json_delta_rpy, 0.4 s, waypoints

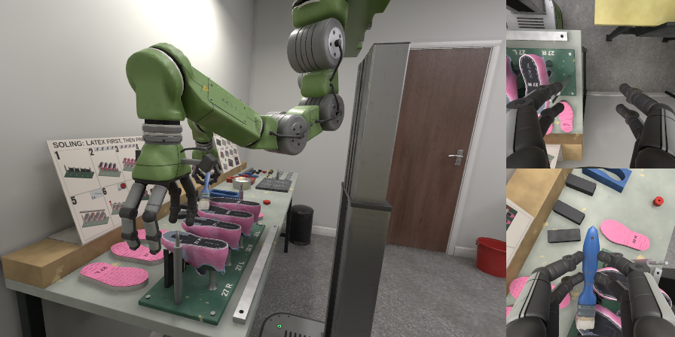R 453 52 1002, 13 -45 -89, -91 -41 8, 17, tips 19 -16 146, 18 17 146, -18 12 146, -18 -18 146. L 298 540 1035, 0 0 -100, 0 100 0, 84, tips 18 50 146, 18 -50 146, -18 -51 146, -18 50 146. Base. Camera 64 866 1219, 24 -95 -18, -97 -25 5

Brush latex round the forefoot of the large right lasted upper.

{"right": {"position": {"x": 0.8, "y": -17.9, "z": -0.8}, "rotation": {"roll": -0.3, "pitch": -0.2, "yaw": -0.1}, "grip": 0.02, "thumb": {"thumb_x": -0.2, "thumb_y": 29.0, "thumb_z": -16.0}, "index": {"index_x": 0.0, "index_y": -39.0, "index_z": -24.0}, "middle": {"middle_x": 0.0, "middle_y": -37.2, "middle_z": -24.0}, "ring": {"ring_x": 0.0, "ring_y": 35.1, "ring_z": -18.2}}, "left": {"position": {"x": 0.0, "y": 0.6, "z": -0.3}, "thumb": {"thumb_x": 0.0, "thumb_y": 0.1, "thumb_z": 0.0}, "index": {"index_x": 0.0, "index_y": -0.8, "index_z": -0.1}, "middle": {"middle_x": 0.0, "middle_y": 0.1, "middle_z": 0.0}, "ring": {"ring_x": 0.0, "ring_y": 0.7, "ring_z": 0.0}}, "base": {"forward": -0.1, "left": -0.2, "turn_left": 0.0}}
